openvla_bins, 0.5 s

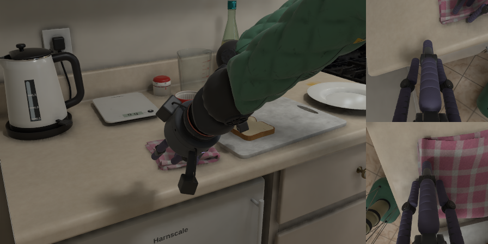R 12 78 891, -40 88 24, -67 -47 58, 35. L -30 56 731, -39 38 84, 84 -23 49, 32. Camera 443, -2 -92 -39

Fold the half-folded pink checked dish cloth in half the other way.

130 129 129 129 128 129 33 128 128 128 128 128 128 80
